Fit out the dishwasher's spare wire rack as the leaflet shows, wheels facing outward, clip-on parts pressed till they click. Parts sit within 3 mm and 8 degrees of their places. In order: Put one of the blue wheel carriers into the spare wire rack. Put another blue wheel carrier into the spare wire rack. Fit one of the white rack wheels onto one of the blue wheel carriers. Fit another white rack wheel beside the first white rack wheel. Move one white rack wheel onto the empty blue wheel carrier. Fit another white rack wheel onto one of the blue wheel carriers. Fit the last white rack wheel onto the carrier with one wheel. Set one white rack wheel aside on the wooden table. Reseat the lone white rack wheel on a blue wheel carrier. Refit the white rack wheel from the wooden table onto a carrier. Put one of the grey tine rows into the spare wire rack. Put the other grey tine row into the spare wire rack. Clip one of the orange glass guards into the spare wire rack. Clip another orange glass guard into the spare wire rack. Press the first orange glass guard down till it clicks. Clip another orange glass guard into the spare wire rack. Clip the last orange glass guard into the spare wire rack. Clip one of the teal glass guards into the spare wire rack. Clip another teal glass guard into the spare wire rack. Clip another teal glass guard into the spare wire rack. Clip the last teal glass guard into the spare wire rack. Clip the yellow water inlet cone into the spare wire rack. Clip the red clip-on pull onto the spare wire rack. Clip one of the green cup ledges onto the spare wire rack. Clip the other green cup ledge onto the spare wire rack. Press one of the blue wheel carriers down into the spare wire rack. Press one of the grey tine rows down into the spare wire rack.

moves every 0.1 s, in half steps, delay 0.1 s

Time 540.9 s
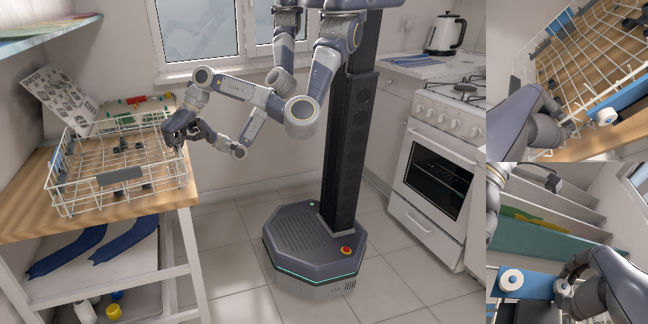C530 R438607494405498468488409541020t516532624i524567625m506566625r490543556l478542551e533578524 L443606459499600499594501535000t509455623i517453624m506457566r490460566l478461560e535575430

Rt500498500i500502500m501502500 L504496502t506521501i498481501
Rt500496500i500503500m500503500 L504496502t504516500i498480500m500500504
R504500502t500495500i500504500m500504500 L502496501
R505500504t500494501m500504500r500498504l501498502 Lm500499504
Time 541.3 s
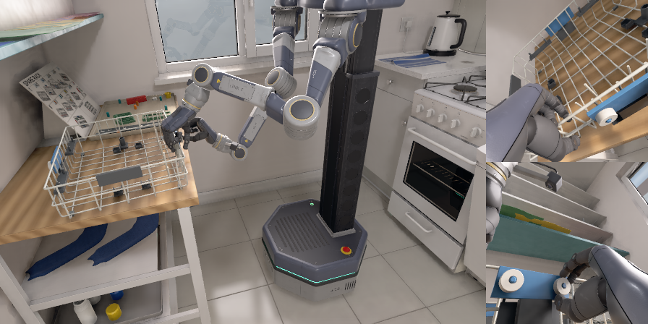C530 R438607494405498468488409541026t516529624i524571626m507570625r490543556l478542551e533578524 L444605459500600500594500535016t515476624i515433626m506457571r490460566l478461560e535575430

R510498507t499495501i500501500r500499503l501498506 Lm500499505
R517498510t499496500i500499500m499500500r500498507l500499504 L503496504
R525498512r500500504l500499503 L504492502m499499505
R531498515m500499500r500500504l500500502 L502484501
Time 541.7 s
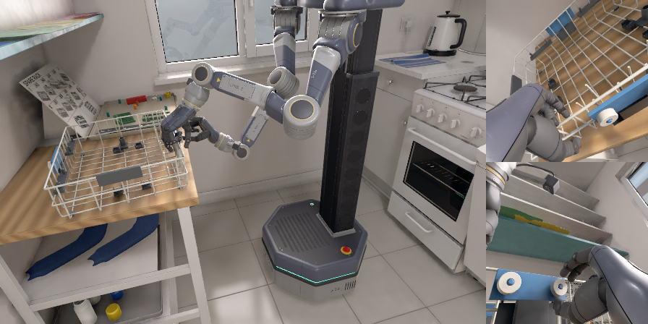C530 R441607495405498467488409541034t515523624i524573626m506573625r490541561l479540556e535577523 L444605459500600500594500535020t515478624i515428626m507457575r490460566l478461560e535575430

R539498516t500499500r500500502 L499470502m499500500e488480492
R546498520r500500502l500500502 L501456503m500500498
R552500521l500500502 L501448503
R555500520r500499501 L498444504m501500498
